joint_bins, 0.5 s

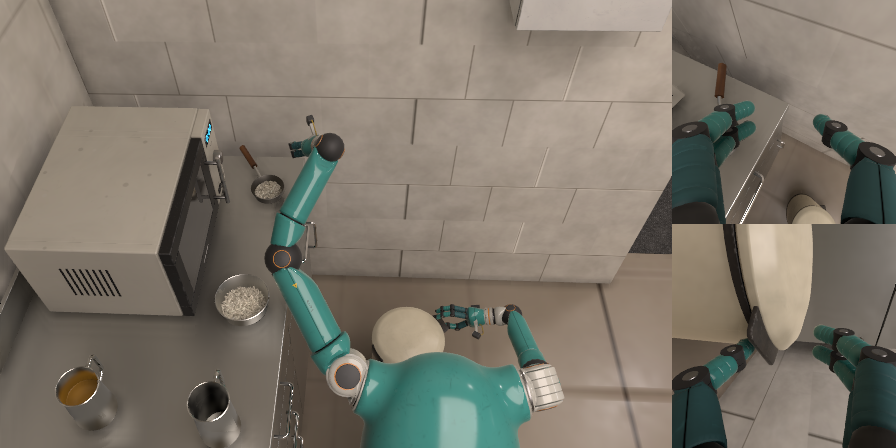R joints 65 27 -8 50 104 -77 -106, 574 -73 373, 3 97 -26, 1 26 97, 59, tips 0 -39 145, 12 38 146, -12 38 146. L joints 169 70 -89 63 -109 89 -45, 738 364 1046, 70 32 -64, 42 -91 0, 59, tips 0 39 146, 12 -37 147, -12 -37 147. Torso joints 142. Camera -552 185 2309, 62 5 -78, 5 -100 -3

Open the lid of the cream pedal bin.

130 127 131 120 133 122 124 121 128 128 128 128 128 128 128 128 128 128 128 128 128 128 128 128 121 128 128 128 128 128 128 128 128 128 128
